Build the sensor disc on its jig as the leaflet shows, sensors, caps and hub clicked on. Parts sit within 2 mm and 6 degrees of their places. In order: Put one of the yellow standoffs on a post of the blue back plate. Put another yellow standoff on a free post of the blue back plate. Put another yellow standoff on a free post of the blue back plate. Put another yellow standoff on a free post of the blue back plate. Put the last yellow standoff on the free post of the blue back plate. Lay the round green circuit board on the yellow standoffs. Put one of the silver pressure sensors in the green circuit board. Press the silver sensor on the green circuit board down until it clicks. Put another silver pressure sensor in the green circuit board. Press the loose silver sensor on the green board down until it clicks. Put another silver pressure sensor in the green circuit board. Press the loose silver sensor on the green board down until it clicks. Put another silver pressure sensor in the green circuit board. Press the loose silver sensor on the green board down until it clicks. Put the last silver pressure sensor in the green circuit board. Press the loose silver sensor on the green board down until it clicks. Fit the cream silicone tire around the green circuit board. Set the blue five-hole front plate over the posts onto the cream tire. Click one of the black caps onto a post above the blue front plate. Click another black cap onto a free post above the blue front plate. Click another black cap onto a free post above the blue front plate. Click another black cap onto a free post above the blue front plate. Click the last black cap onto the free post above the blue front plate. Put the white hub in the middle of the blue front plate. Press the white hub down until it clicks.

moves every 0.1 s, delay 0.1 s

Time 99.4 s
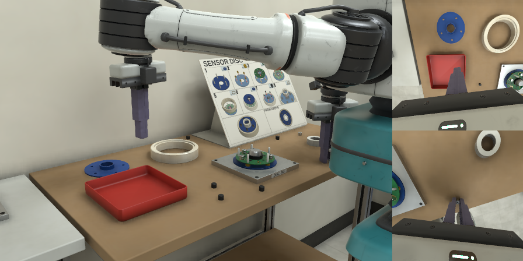C516 R593597501500600500598500519012e653521544 L467567466500600500569500573000e476500391

R499485500
R497475499500501500500
R493467497
R480470493500501500500
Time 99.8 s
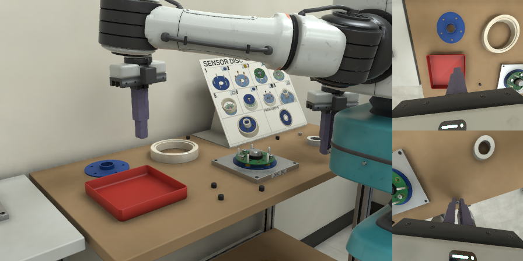C516 R592590501500600500598500519012e653518545 L467567466500600500569500573000e476500391

R466478488500503500500e456486500
R456488485500504499500
R451496483500504500500
R449500483499504501500
